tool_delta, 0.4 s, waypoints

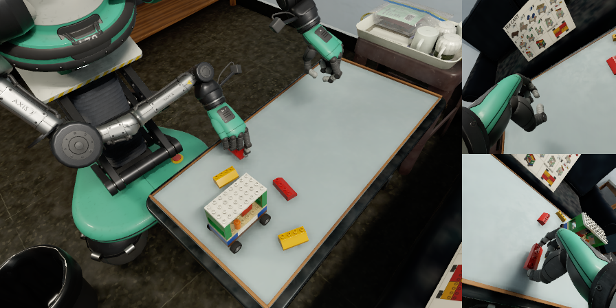R -37 649 588, 0 100 0, 64 0 -77, 38, tips 15 10 124, 16 83 125, 6 43 69, -10 40 62, -21 40 56. L 193 515 685, 0 100 1, -80 0 60, 6, tips 18 -32 106, 18 -62 108, 6 -43 74, -10 -40 66, -22 -39 60. Camera 699, -6 76 65, 100 8 0

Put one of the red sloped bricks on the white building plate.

R501500490500500500485t501522497i501479497m500500496r500500497l500500498 L500500500500500501499t500500500i500500500m500500500r500500499l500500500
